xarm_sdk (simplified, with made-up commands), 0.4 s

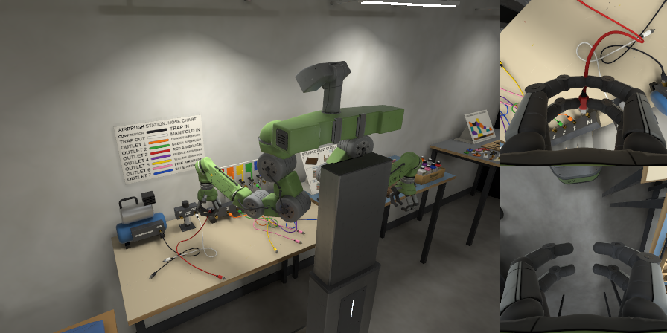R 17 -511 195, 0 0 -100, 100 -8 0, 25, tips 18 -21 131, 18 21 130, -18 21 131, -18 -21 131. L 428 355 213, -1 1 -100, 56 83 0, 0, tips 19 8 130, 18 -4 130, -18 -12 129, -18 12 130. Base. Camera -761 756 982, 81 -43 -39, -48 -88 -3
right.set_servo_cartesian([16.5, -510.7, 195.2, -179.9, 0.0, 85.6])
right.set_gripper_position(170)
right.move_thumb(18.3, -20.6, 130.7)
right.move_index(18.4, 20.7, 130.4)
right.move_middle(-18.4, 20.9, 130.8)
right.move_ring(-18.4, -20.7, 130.7)
left.set_servo_cartesian([427.5, 355.3, 213.3, 179.9, -0.5, 146.2])
left.set_gripper_position(0)
left.move_thumb(19.0, 7.7, 130.5)
left.move_index(18.4, -3.8, 129.7)
left.move_middle(-18.4, -11.8, 129.3)
left.move_ring(-18.4, 12.2, 129.5)
base.move(0.0, 0.0, 0.0)

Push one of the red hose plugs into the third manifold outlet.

right.set_servo_cartesian([16.1, -510.6, 195.2, -180.0, -0.1, 85.6])
right.set_gripper_position(169)
right.move_thumb(18.4, -20.9, 130.5)
right.move_index(18.4, 21.4, 130.3)
right.move_middle(-18.4, 20.9, 130.9)
right.move_ring(-18.4, -21.3, 130.3)
left.set_servo_cartesian([457.5, 254.2, 206.7, 180.1, -0.1, 156.9])
left.move_thumb(18.7, -9.7, 117.0)
left.move_index(18.4, 20.9, 109.2)
left.move_middle(-18.4, 13.2, 111.3)
left.move_ring(-18.4, -12.7, 111.9)
